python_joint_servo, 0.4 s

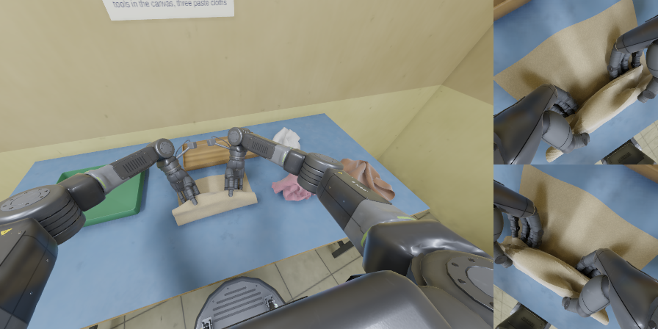R joints 64 16 -68 54 92 -100 43, 429 -58 49, -91 25 -33, 38 14 -92, 36, tips 16 16 125, 21 68 126, 4 66 126, -13 66 122, -28 61 109. L joints 74 18 -92 55 113 -89 41, 429 63 50, -91 -26 -34, -38 14 91, 38, tips 16 -15 125, 21 -69 126, 4 -67 126, -13 -65 122, -28 -61 109. Torso joints 310. Base. Camera 85 -22 600, 64 -19 -74, -27 -96 1
right.servo_j([1.111, 0.271, -1.192, 0.944, 1.610, -1.738, 0.751])
right.gripper.move(0.036)
right.move_thumb(0.016, 0.016, 0.125)
right.move_index(0.021, 0.068, 0.126)
right.move_middle(0.004, 0.066, 0.126)
right.move_ring(-0.013, 0.066, 0.122)
right.move_little(-0.028, 0.061, 0.109)
left.servo_j([1.296, 0.319, -1.611, 0.963, 1.966, -1.547, 0.716])
left.gripper.move(0.038)
left.move_thumb(0.016, -0.015, 0.125)
left.move_index(0.021, -0.069, 0.126)
left.move_middle(0.004, -0.067, 0.126)
left.move_ring(-0.013, -0.065, 0.122)
left.move_little(-0.028, -0.061, 0.109)
torso.move(0.310)
base.move(0.000, 0.000, 0.000)

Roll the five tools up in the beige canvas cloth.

right.servo_j([1.099, 0.345, -1.213, 1.116, 1.562, -1.636, 0.806])
right.gripper.move(0.022)
right.move_thumb(0.016, 0.039, 0.121)
right.move_index(0.021, 0.057, 0.123)
right.move_middle(0.004, 0.059, 0.123)
right.move_ring(-0.012, 0.063, 0.121)
left.servo_j([1.302, 0.394, -1.616, 1.131, 1.891, -1.421, 0.772])
left.gripper.move(0.023)
left.move_thumb(0.016, -0.039, 0.121)
left.move_index(0.021, -0.056, 0.123)
left.move_middle(0.004, -0.060, 0.124)
left.move_ring(-0.012, -0.062, 0.121)
left.move_little(-0.028, -0.062, 0.109)
